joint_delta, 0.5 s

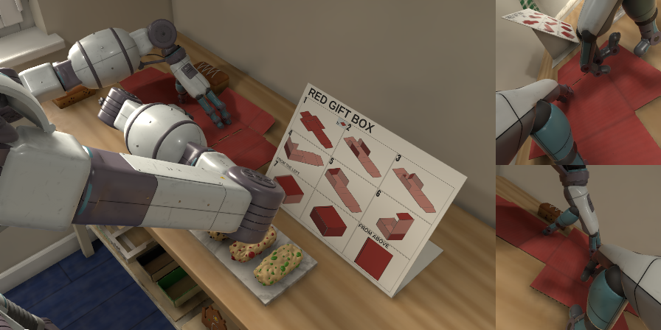R joints 60 21 -88 107 7 -93 94, 579 82 17, 15 -2 -99, 98 -15 15, 32, tips 23 22 136, 24 93 136, 8 55 93. L joints 45 24 -31 76 67 -78 -73, 734 135 13, 18 2 -98, 1 100 2, 119, tips 15 18 150, 34 -158 139, 4 -159 148. Torso joints 565. Base. Camera -119 -759 938, 56 46 -68, 64 -77 0

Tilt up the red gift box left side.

R514498480511420480511498t501502498i500500500m500499500 L502498496490502497491500t505497502i500500500m504504502 T499 B500500500
